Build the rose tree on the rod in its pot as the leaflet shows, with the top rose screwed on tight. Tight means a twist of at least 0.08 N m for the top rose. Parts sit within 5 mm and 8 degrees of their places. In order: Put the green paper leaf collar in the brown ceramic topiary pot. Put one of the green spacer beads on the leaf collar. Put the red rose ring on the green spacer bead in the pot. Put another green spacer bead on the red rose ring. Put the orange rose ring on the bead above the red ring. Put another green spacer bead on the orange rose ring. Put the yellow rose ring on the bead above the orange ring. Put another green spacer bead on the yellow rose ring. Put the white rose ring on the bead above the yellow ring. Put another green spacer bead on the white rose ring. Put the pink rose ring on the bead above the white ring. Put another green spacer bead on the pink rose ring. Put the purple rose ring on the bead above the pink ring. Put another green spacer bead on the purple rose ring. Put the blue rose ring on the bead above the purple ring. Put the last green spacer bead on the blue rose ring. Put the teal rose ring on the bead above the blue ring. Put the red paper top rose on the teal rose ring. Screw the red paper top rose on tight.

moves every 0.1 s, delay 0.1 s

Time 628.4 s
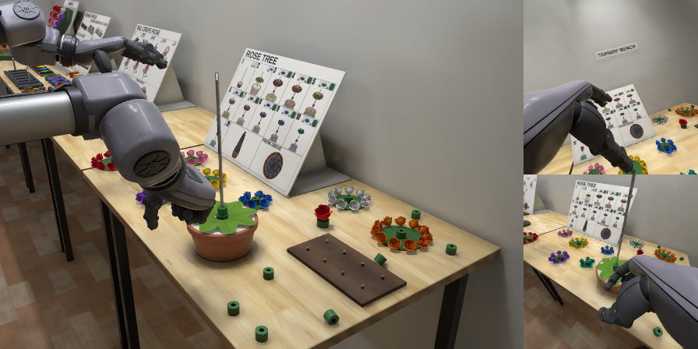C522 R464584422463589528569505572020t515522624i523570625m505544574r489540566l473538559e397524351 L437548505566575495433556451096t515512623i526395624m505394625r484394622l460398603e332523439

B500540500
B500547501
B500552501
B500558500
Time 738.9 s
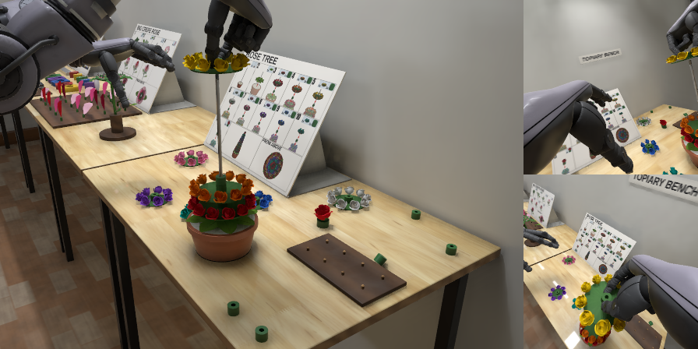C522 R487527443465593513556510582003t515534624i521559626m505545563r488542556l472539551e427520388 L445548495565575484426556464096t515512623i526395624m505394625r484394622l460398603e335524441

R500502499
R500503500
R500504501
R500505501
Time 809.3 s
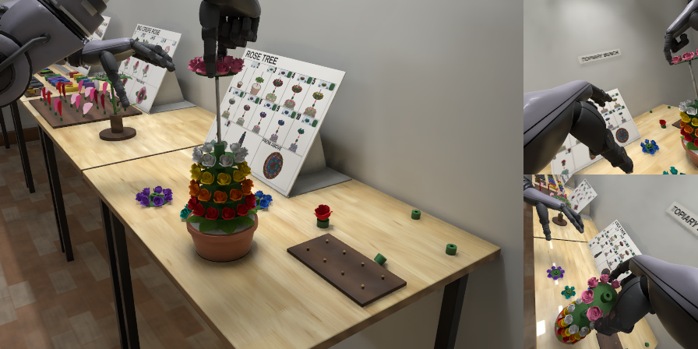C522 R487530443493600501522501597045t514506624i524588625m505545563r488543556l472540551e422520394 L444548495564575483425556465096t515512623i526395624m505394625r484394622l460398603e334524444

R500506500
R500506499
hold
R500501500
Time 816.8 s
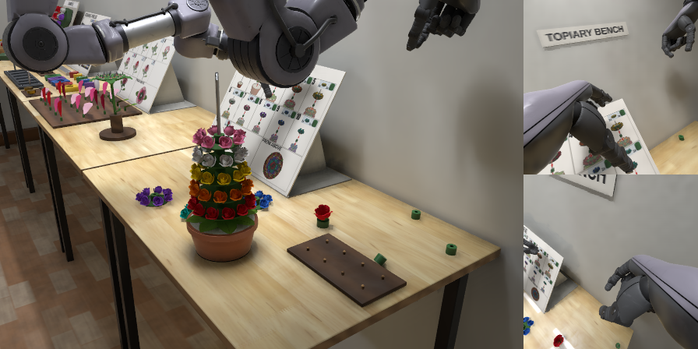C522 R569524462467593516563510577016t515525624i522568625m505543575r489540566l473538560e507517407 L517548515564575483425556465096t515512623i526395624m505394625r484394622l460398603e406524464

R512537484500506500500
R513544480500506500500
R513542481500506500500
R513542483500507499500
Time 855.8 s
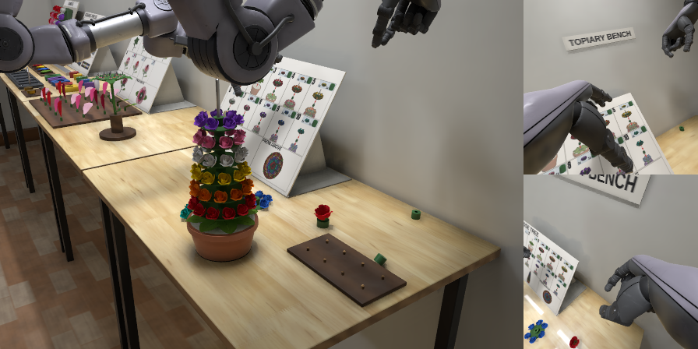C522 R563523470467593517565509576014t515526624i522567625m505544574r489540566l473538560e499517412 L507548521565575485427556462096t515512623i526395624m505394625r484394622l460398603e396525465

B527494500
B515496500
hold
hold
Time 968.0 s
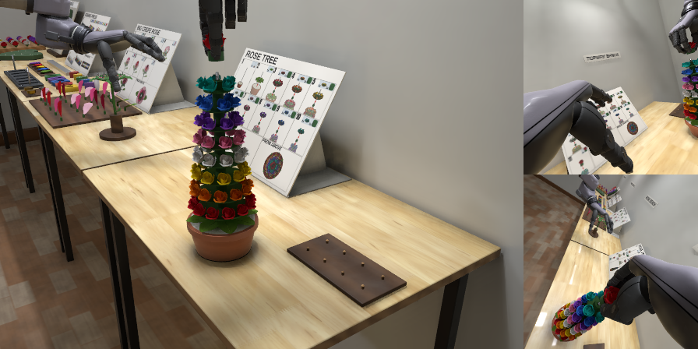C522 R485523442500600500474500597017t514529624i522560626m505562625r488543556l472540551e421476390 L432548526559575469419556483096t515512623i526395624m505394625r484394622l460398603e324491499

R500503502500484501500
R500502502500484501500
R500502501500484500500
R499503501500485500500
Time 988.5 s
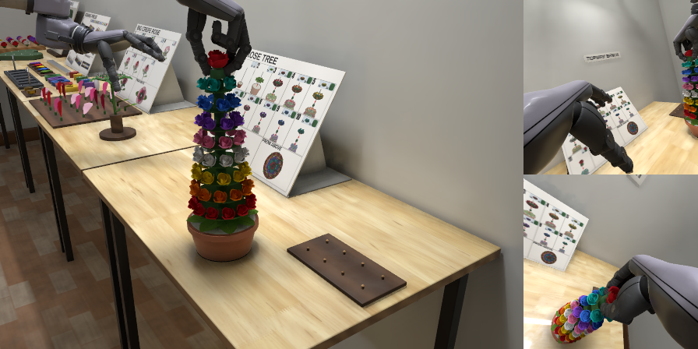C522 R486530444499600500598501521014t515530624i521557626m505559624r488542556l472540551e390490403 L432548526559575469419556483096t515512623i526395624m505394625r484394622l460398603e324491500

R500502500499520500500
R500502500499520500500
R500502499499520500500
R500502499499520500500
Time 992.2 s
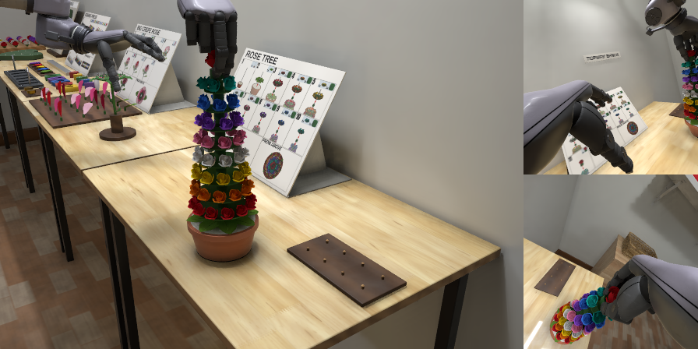C522 R487531443500600500540500408012t515531624i521556625m505559625r488543556l472540551e403484431 L432548526559575469419556483096t515512623i526395624m505394625r484394622l460398603e324491500

Rt500499500i500501500m500501500
hold
Rt500499500i500501500m500502500
Rt500499500i500501500
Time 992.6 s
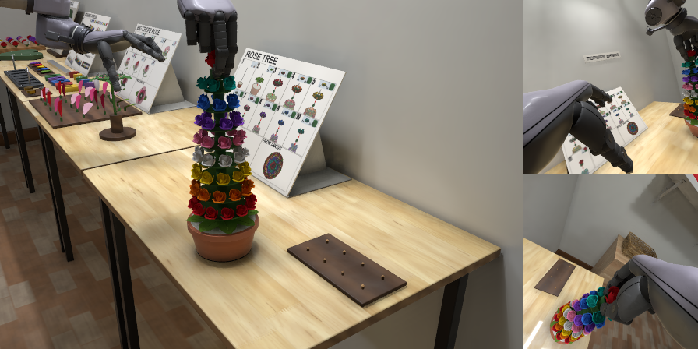C522 R487530443499600500540500408015t515529624i521557625m505560625r488543556l472540551e403484431 L432548526559575469419556483096t515512623i526395624m505394625r484394622l460398603e324491500

Rt500497500i500504500m500503500
Rt500493500i501510500m500507500r500499503l500499502
Rt500489500i501515500m500510500r500499505l500499504
R499501500t500487500i502518500m500512500r500499505l500499504
Rm500509500r500499505l500499505
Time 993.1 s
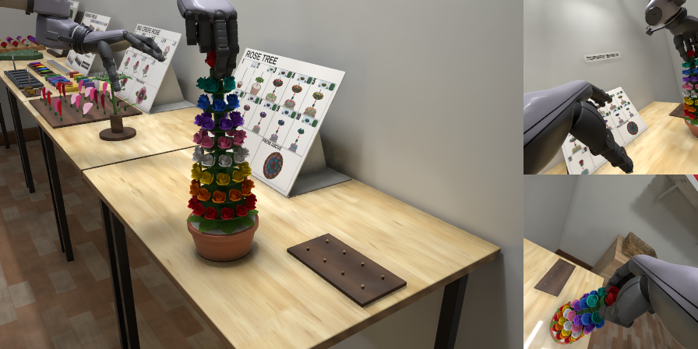C522 R487530443499600500540500408033t515521624i522569625m505569625r488542559l473539554e402484431 L432548526559575469419556483096t515512623i526395624m505394625r484394622l460398603e324491500

Rt500496500i500505500r500499505l500499504
Rt500501500r500498504l500499504
Rt500503500i500498500
Ri500499500
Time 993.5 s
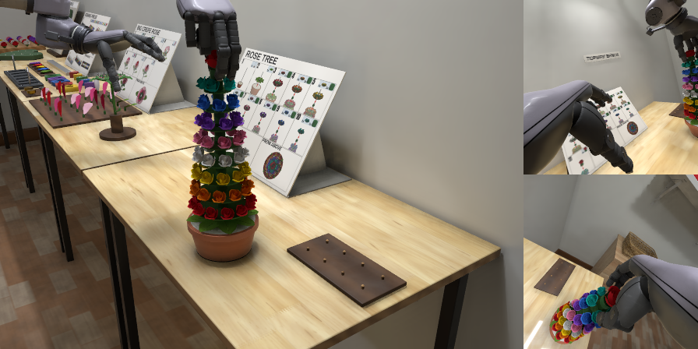C522 R486531443499600500540500408046t515516624i523577625m505576625r489540565l473538559e402484431 L432548526559575469419556483096t515512623i526395624m505394625r484394622l460398603e324491500

hold
R500500500500499500500
R500498500500492500500
R500496500500484500500
R500496500500481500500
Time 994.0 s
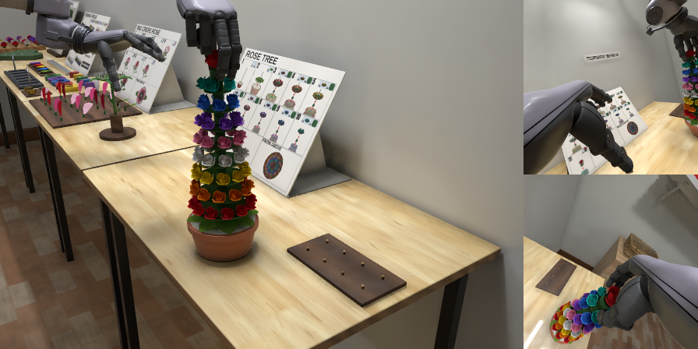C522 R486530443499600500548500412044t515517624i523577625m505576625r489540566l473538560e400485430 L432548526559575469419556483096t515512623i526395624m505394625r484394622l460398603e324491500

R499497500500481500500
R500497500500481500500
R500496500500480500500
R501496500501480500500
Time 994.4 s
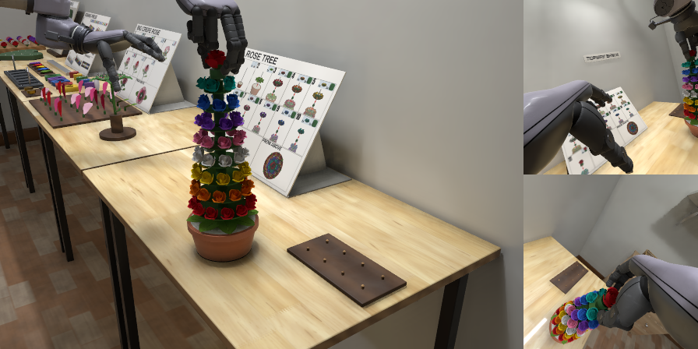C522 R486528443499600499572500430044t515517624i523577625m505576625r489540566l473538560e394488425 L432548526559575469419556483096t515512623i526395624m505394625r484394622l460398603e324491500

R501496500501481500500
R501496501500481500500
R500497501500481500500
R499498501501481500500
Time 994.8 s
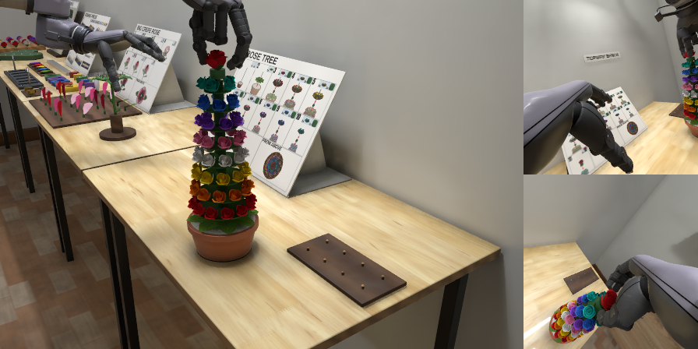C522 R487526443499600499591501458044t515517624i523577625m505576625r489540566l473538560e391489419 L432548526559575469419556483096t515512623i526395624m505394625r484394622l460398603e324491500

R499500501501481500500
R500500501500481500500
R500500500500481500500
R500500500501481500500
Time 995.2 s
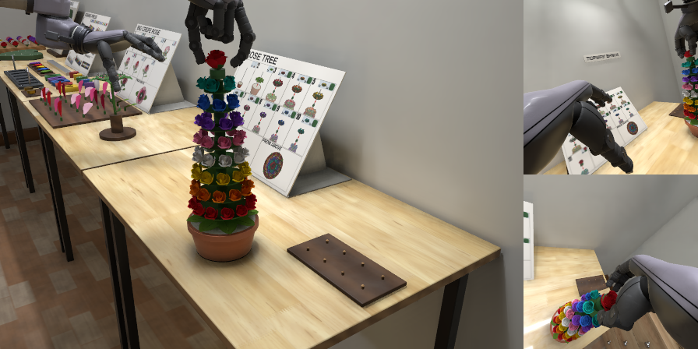C522 R486526444499600499598501483044t515517624i523577625m505576625r489540566l473538560e390490413 L432548526559575469419556483096t515512623i526395624m505394625r484394622l460398603e324491500

R499500500501481500500
R500499500500480500500
R500500501500481500500
R500500501501481500500
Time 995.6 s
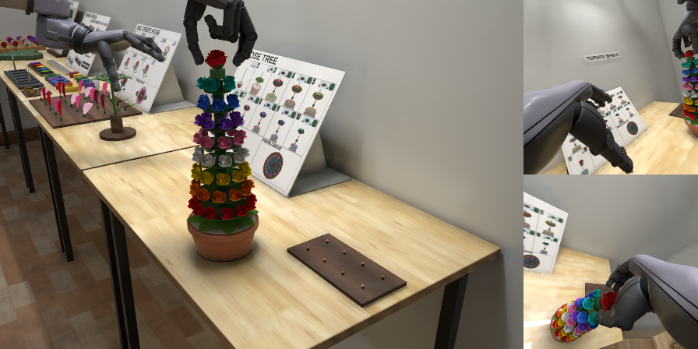C522 R486526444499600499599501513044t515517624i523577625m505576625r489540566l473538560e390490405 L432548526559575469419556483096t515512623i526395624m505394625r484394622l460398603e324491500

R499500500501481500500
R499500500501481500500
R499500500501481500500
R500499500500481500500
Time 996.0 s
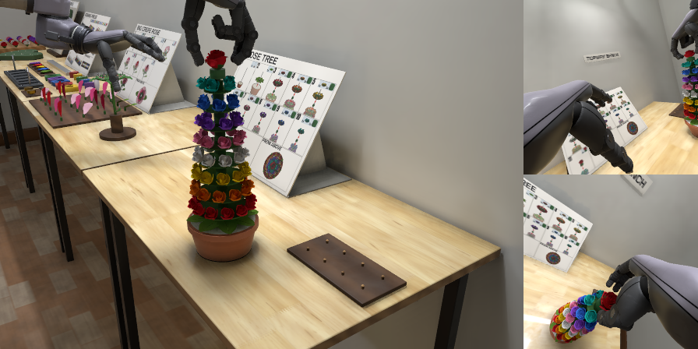C522 R486526444500600499591501541044t515517624i523577625m505576625r489540566l473538560e393489397 L432548526559575469419556483096t515512623i526395624m505394625r484394622l460398603e324491500

R500499499500481501500
R500500500501481501500
R499500500501481500500
R499500499501481500500
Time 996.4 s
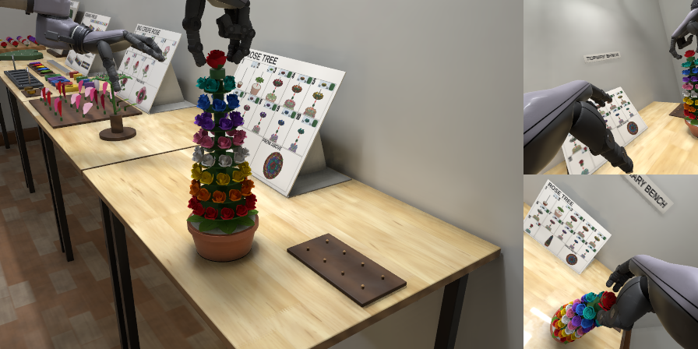C522 R486526444499600499575501566044t515517624i523577625m505576625r489540566l473538560e398486390 L432548526559575469419556483096t515512623i526395624m505394625r484394622l460398603e324491500

R500499499500481500500
R501499499500481500500
R500500500501480501500
R499501500501480501500
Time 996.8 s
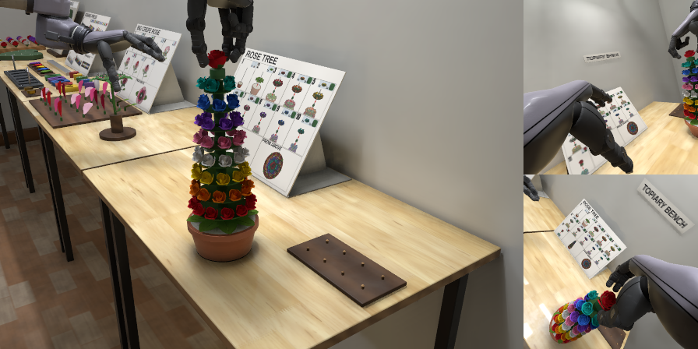C522 R486526444500600499552501585044t515517624i523577625m505576625r489540566l473538560e404483385 L432548526559575469419556483096t515512623i526395624m505394625r484394622l460398603e324491500

R500500500500481500500
R500500500500481500500
R499500499500481501500
R499500499500481501500
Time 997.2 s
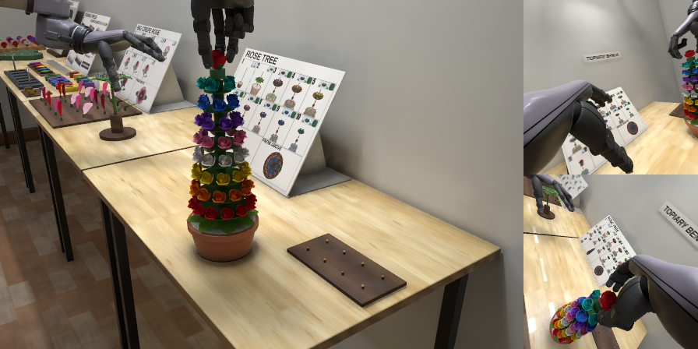C522 R485526444500600500521501598044t515517624i523577625m505576625r489540566l473538560e410480385 L432548526559575469419556483096t515512623i526395624m505394625r484394622l460398603e324491500

R500500500500481500500
R500500500500481500500
R500499499500481501500
R500499498500481501500
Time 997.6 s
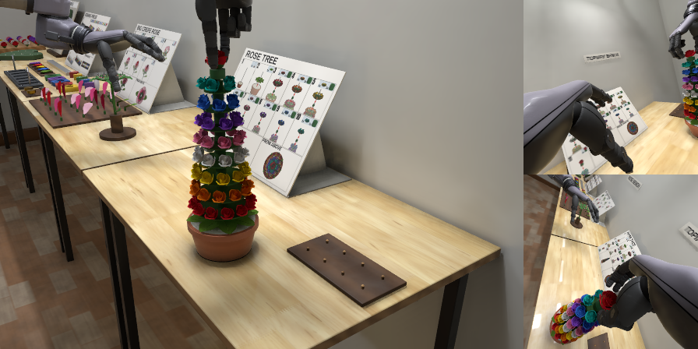C522 R485526444500600499495501600044t515517624i523577625m505576625r489540566l473538560e417478389 L432548526559575469419556483096t515512623i526395624m505394625r484394622l460398603e324491500

R500500499500481500500
R499500500500481500500
R500500499500481500500
R501500499500481501500
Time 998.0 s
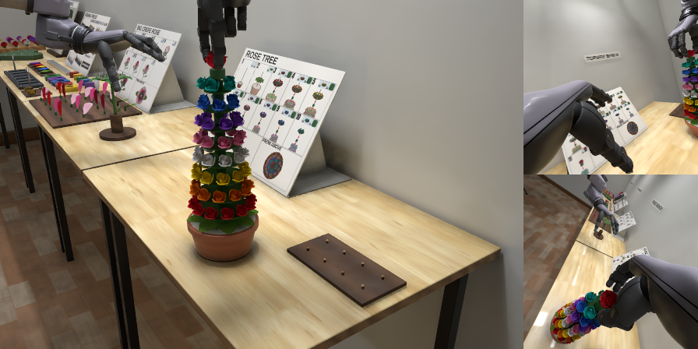C522 R485526443500600500463500593044t515517624i523577625m505576625r489540566l473538560e422476394 L432548526559575469419556483096t515512623i526395624m505394625r484394622l460398603e324491500

R500500500500482501500
R500499501500489500500
hold
hold
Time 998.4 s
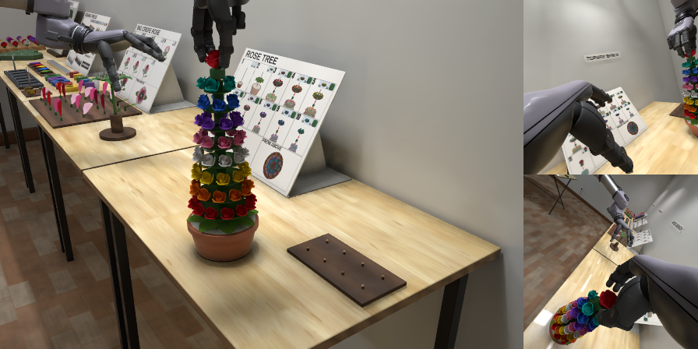C522 R485526443500600500447500585044t515517624i523577625m505576625r489540566l473538560e425474399 L432548526559575469419556483096t515512623i526395624m505394625r484394622l460398603e324491500

R500500500
Rt500501500i500499500m500499500
Rt500504500i500495500m500496500
hold
Rt500504500i500496500m500496500
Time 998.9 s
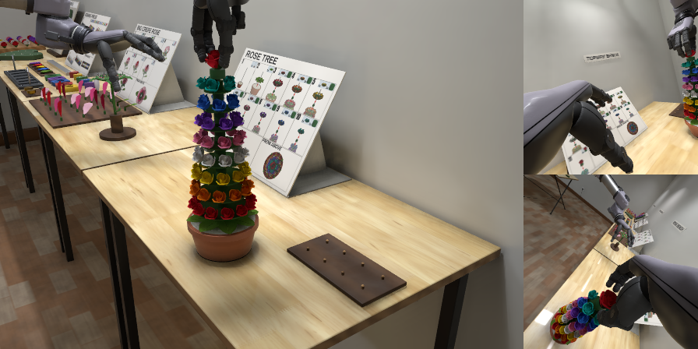C522 R485526443499600500448500585040t515519624i523574625m505574625r489540566l473538560e425474399 L432548526559575469419556483096t515512623i526395624m505394625r484394622l460398603e324491500

Rt500503500i500496500m500496500
Rt500503500i500496500m500496500
Rt500499500i500496500m500496500
Ri500496500m500496500
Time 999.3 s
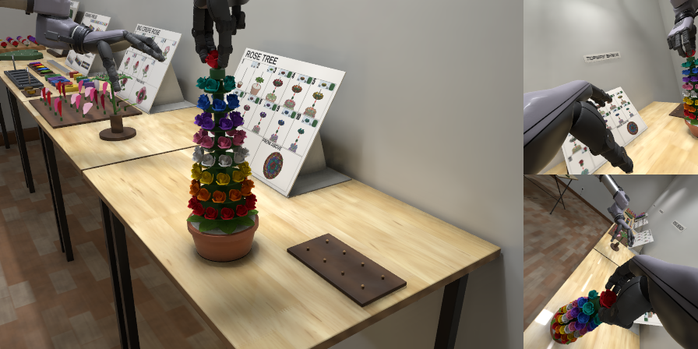C522 R485526443499600500448500585032t515521624i522568625m505569625r489540566l473538560e425474399 L432548526559575469419556483096t515512623i526395624m505394625r484394622l460398603e324491500

Ri500496500m500501500
Ri500501500m500499500
Rt500505499i500499499m500498499l500500499
Rt500509499i500497499m500496499r500500497l500500497
Rt500505499i500498499m500497499
Rt500505500i500497500m500497499r500500497
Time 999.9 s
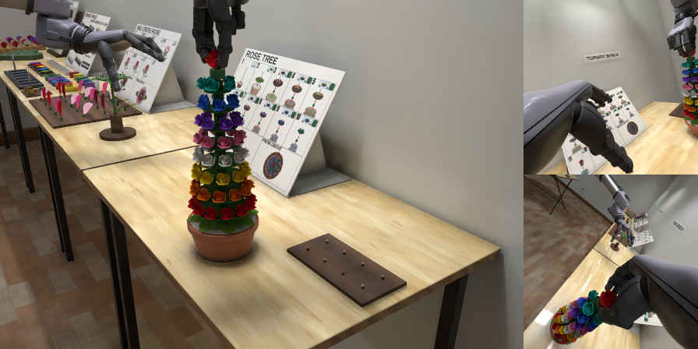C522 R485526443499600500448500585030t515522624i522567625m505568625r489540564l473538558e425474399 L432548526559575469419556483096t515512623i526395624m505394625r484394622l460398603e324491500

R500500500500501500500t500506499m500496499r500500497l500500498
R500500500500507500500l500500498
R500500501500514500500t501508499i500495499m500495499r500500497l500500498
R500501501500517500500r500501497l500500498
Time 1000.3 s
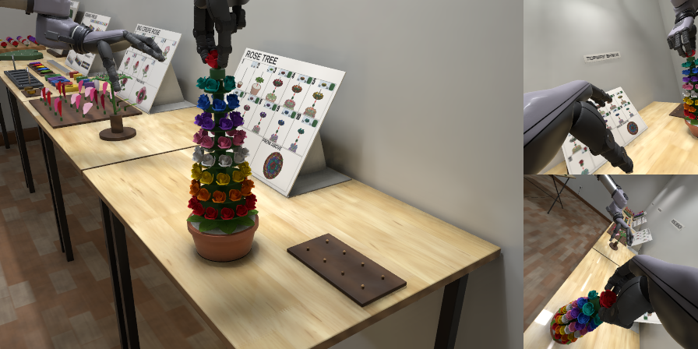C522 R485526443499600500454500589030t515522624i522567625m505568625r489540561l473538555e423475396 L432548526559575469419556483096t515512623i526395624m505394625r484394622l460398603e324491500

R500501501500518500500t501509499m500495499l500501498
R500501500500519500500t501510498r500501498l500501498
R500501500500518500500t501511498i500495499m500495498r500501498l500501498
R500501500500517500500t501512498m500494498
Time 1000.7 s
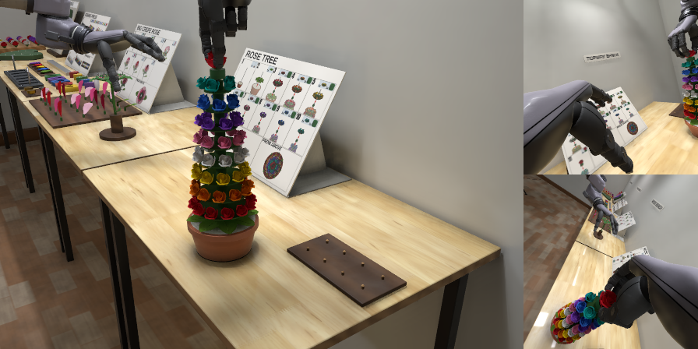C522 R485526443499600499481500598029t515522624i522566625m505567625r488541557l473538553e418477390 L432548526559575469419556483096t515512623i526395624m505394625r484394622l460398603e324491500

R500501500500518500500r500501499l500501499
R500501500500518499500r500502499l500501499
R500501501500518499500
R500501501500518500500
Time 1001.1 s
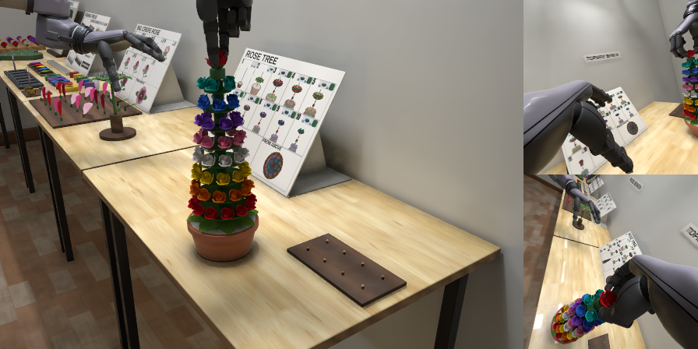C522 R485526444499600499508501600029t515523624i522566625m505567625r488543556l472540551e413479386 L432548526559575469419556483096t515512623i526395624m505394625r484394622l460398603e324491500

R500501501500518500500
R500501501500518500500
R500501501500518500500
R500501501500518499500
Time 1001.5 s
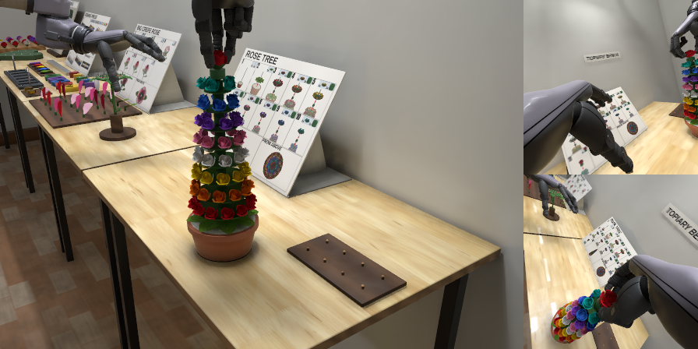C522 R485526444499600499535501594029t515522624i522566625m505567625r488543555l472540551e407481385 L432548526559575469419556483096t515512623i526395624m505394625r484394622l460398603e324491500

R500501501500518499500
R500501501500518500500
R500500502500518500500
R500501502500518500500
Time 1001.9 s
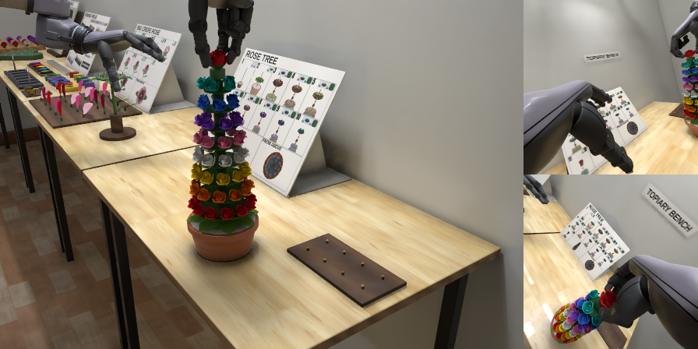C522 R485526444499600500562501578029t515522624i522566625m505567625r488543555l472540551e401484387 L432548526559575469419556483096t515512623i526395624m505394625r484394622l460398603e324491500

R500501501500517500500
R500501501499517499500
R500501500499518499500
R500501501500518500500
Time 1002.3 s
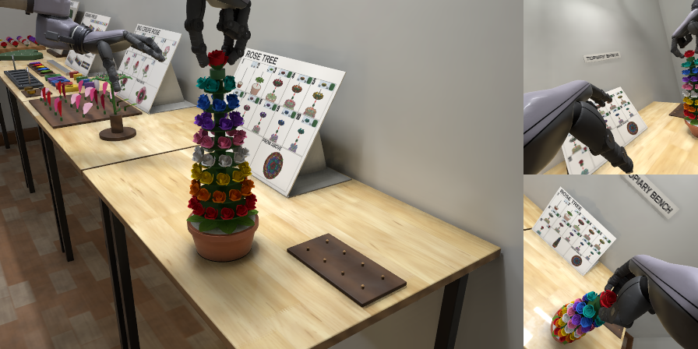C522 R486526444500600500581500559029t515522624i522566625m505567625r488543555l472540551e395487392 L432548526559575469419556483096t515512623i526395624m505394625r484394622l460398603e324491500

R500500501500517500500
R500500501499510500500
hold
hold
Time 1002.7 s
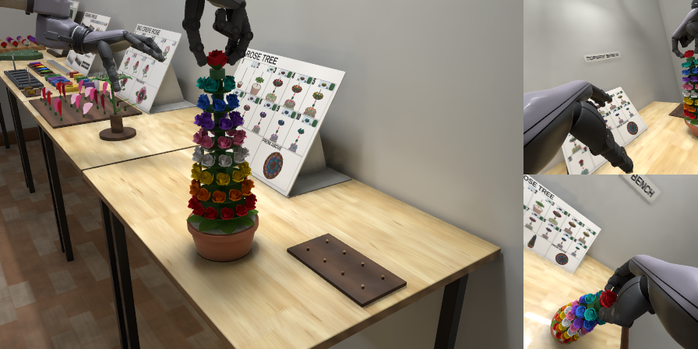C522 R486526444499600500589501545029t515522624i522566625m505567625r488543555l472540551e393489396 L432548526559575469419556483096t515512623i526395624m505394625r484394622l460398603e324491500

R500501501500508500500
R501501501500515500500
R501501501500517500500
R501501500500518500500
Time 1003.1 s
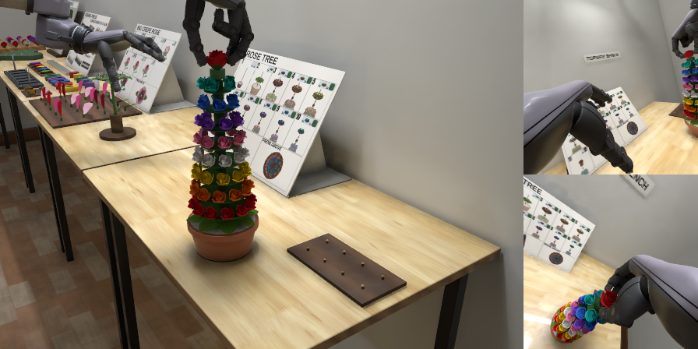C522 R486526444499600500595501532029t515522624i522565625m505567625r488543555l472540551e391490401 L432548526559575469419556483096t515512623i526395624m505394625r484394622l460398603e324491500

R500501500500518500500t503512498l500501500
R501501500499517500500
R501501500499518500500
R500501500499518499500
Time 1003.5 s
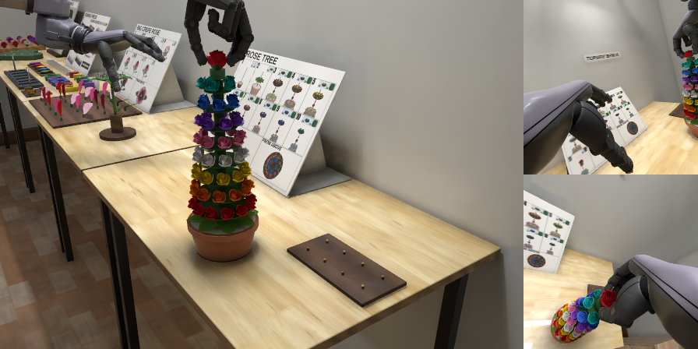C522 R486526444499600500600501506029t516522624i522565625m505567625r488543555l472540551e390490408 L432548526559575469419556483096t515512623i526395624m505394625r484394622l460398603e324491500

R500501500500518499500
R501501500500518500500
R501501500499518500500
R500500500499517500500
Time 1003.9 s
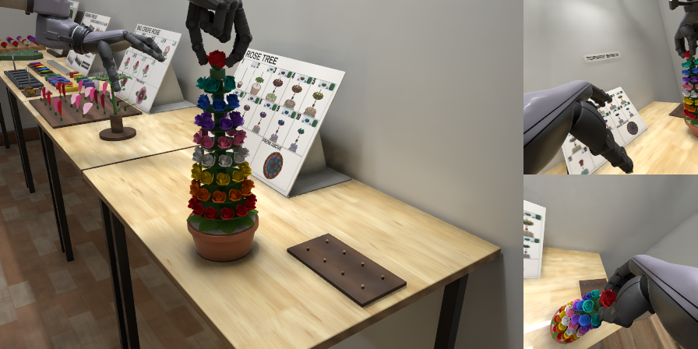C522 R486527444499600500598501479029t516523625i522565625m505567625r488543555l472541551e390490415 L432548526559575469419556483096t515512623i526395624m505394625r484394622l460398603e324491500

R501500500500517500500
R501500500500518500500
R501500500499518500500
R501500500499518500500
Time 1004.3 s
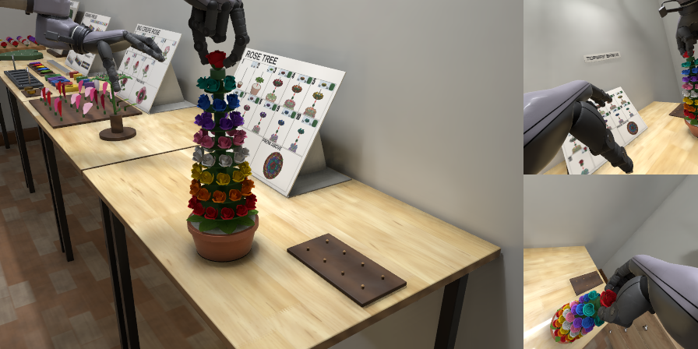C522 R486527443500600500589500454028t516523625i522565625m505567625r488543555l472541551e392489421 L432548526559575469419556483096t515512623i526395624m505394625r484394622l460398603e324491500

R500500499500517500500
R500500499500517500500t500512498m500495499
R501501499499518500500
R501501500499518500500
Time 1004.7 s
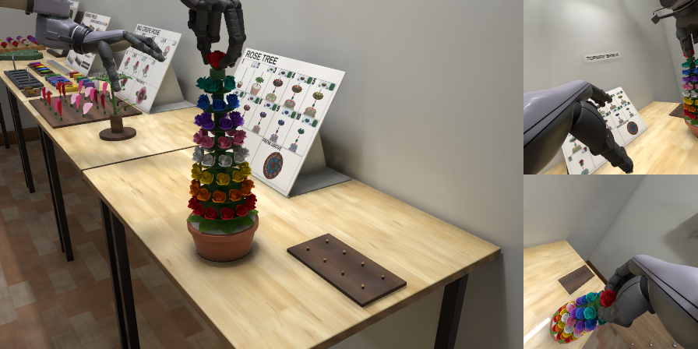C522 R486527443500600500573500432028t516523625i522565625m505567625r488543555l472541551e395487426 L432548526559575469419556483096t515512623i526395624m505394625r484394622l460398603e324491500

R501501499500517500500
R501500499500517500500
R501499499500518501500
R500499499500518501500
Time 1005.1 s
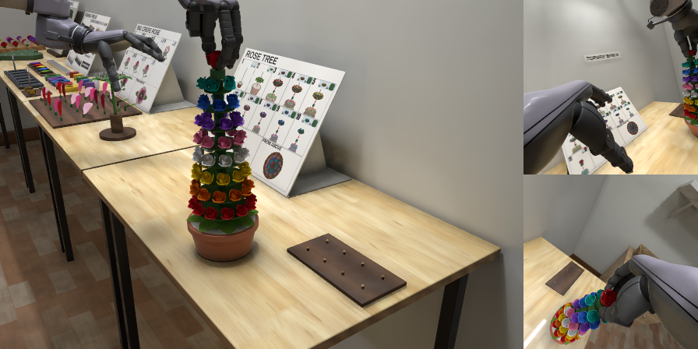C522 R487527443499600500549500413027t515524625i522565625m505566625r488543555l472541551e401485430 L432548526559575469419556483096t515512623i526395624m505394625r484394622l460398603e324491500

R501499498499517500500
R501499499499516500500
R500499499500509500500
R500499499500503500500
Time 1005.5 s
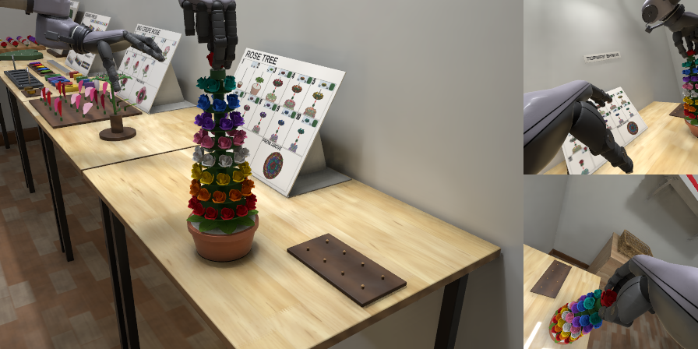C522 R487527443500600500529500404027t515524625i522565625m505567626r488543555l472541551e405482433 L432548526559575469419556483096t515512623i526395624m505394625r484394622l460398603e324491500

hold
R501499500
Rt502508498i500497499m500496498
R501498500t501503500i500499500m500499500
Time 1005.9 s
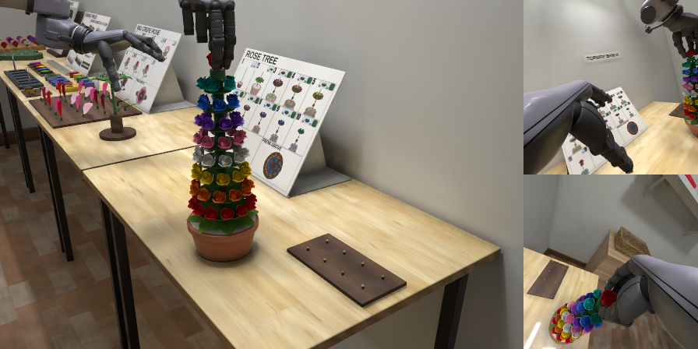C522 R487527443499600500529500404027t515524625i522565625m505567626r488543555l472541551e405482433 L432548526559575469419556483096t515512623i526395624m505394625r484394622l460398603e324491500

R500498501t500499500i500501500m500501500
hold
R501499500500498500500i500501500m500501500
R501499500500487500500t500500499i500501500m500501500
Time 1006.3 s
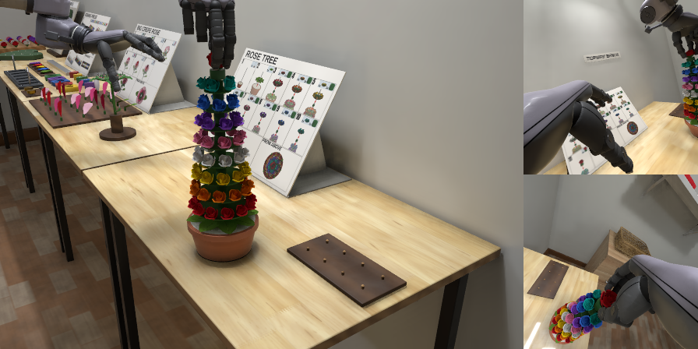C522 R487527443499600499529500404031t515521625i522566625m505568626r488543555l472541551e405482433 L432548526559575469419556483096t515512623i526395624m505394625r484394622l460398603e324491500

R500499500500476500500t500498500i500503500m500503500
R498500500501471500500t500495500i501508500m500507500r500499503l500499502
R498500500501470500500t500493500i501509500m500508500r500499505l501498505
R499500501500470500500t500496499m500505499r500499505l501498506
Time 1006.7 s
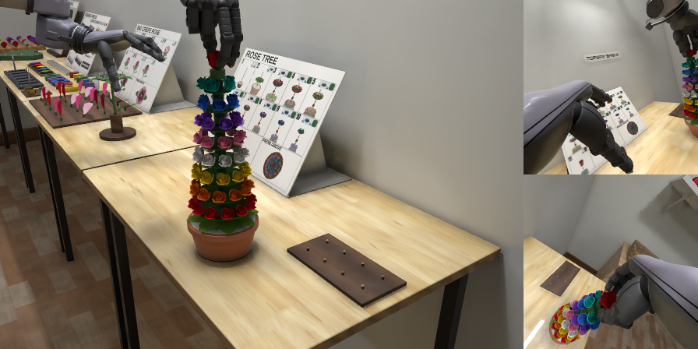C522 R487526443499600500566500424042t515517625i523573625m505575626r488542558l472539553e397487427 L432548526559575469419556483096t515512623i526395624m505394625r484394622l460398603e324491500

R500500501500471500500t500500499r500499505l500498505
R500500501500470500500t500502500r500499505l500499503
R499500500501470500500r500499504l500500502
R499500500501471500500r500499503
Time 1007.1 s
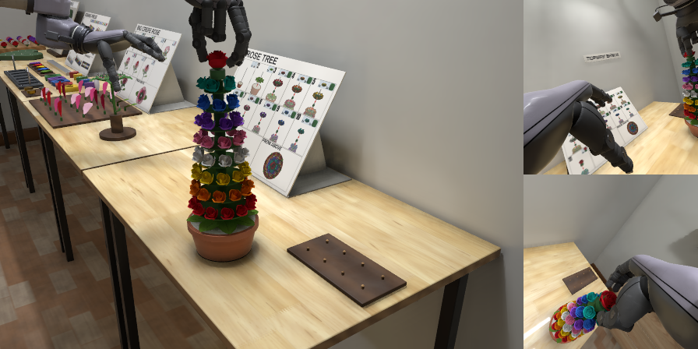C522 R486526443499600499592501461045t515516624i523576625m505576625r489541564l473538558e391489419 L432548526559575469419556483096t515512623i526395624m505394625r484394622l460398603e324491500

R500500500501471500500l500500501
R499500500501470500500r500499501
R499500500501470500500
R500501500501470500500
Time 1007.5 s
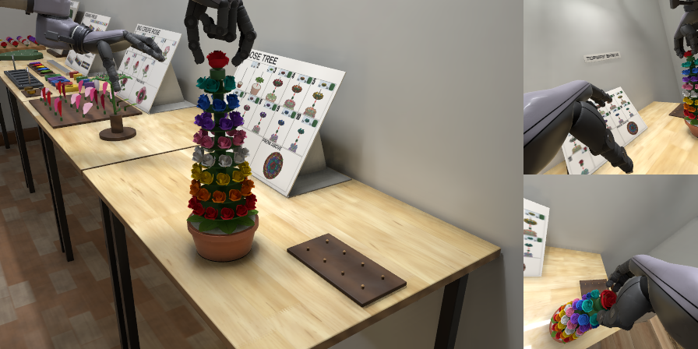C522 R486526444499600499600501500045t515517624i523576625m505576625r489540566l473538559e389490407 L432548526559575469419556483096t515512623i526395624m505394625r484394622l460398603e324491500

R500501500501470500500
R499500500501470500500
R499500500500471501500
R500500500500471501500
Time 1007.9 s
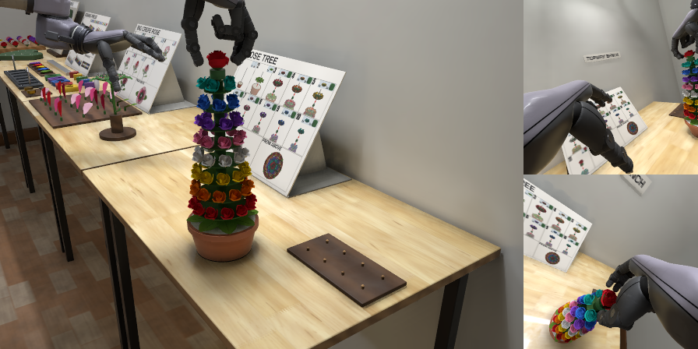C522 R486526444500600499590500544045t515517624i523576625m505576625r489540566l473538559e393488395 L432548526559575469419556483096t515512623i526395624m505394625r484394622l460398603e324491500

R500501500501470501500
R499501500501470501500
R499500499501471501500
R499500499501470501500
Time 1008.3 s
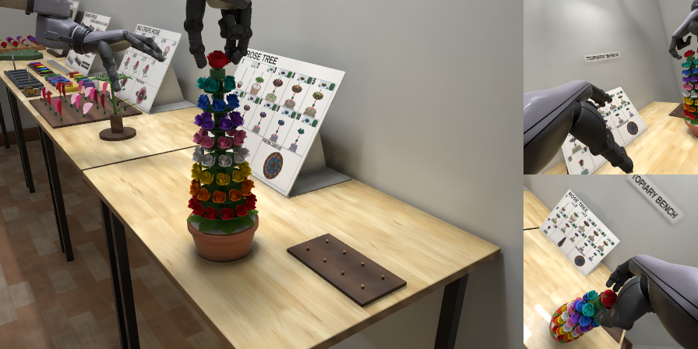C522 R485527444500600499561501580045t515517624i523576625m505576625r489540566l473538559e402484386 L432548526559575469419556483096t515512623i526395624m505394625r484394622l460398603e324491500

R500500499501471501500
R499500500500471501500
R499500500500470501500
R500500500500471501500
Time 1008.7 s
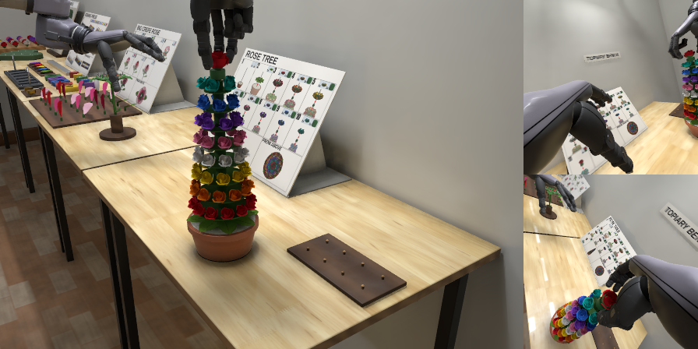C522 R485527444500600499514501599045t515517624i523576625m505576625r489540566l473538559e411480386 L432548526559575469419556483096t515512623i526395624m505394625r484394622l460398603e324491500

R500499499500471501500
R500499499500470501500
R500500499500470501500
R500500499500470501500
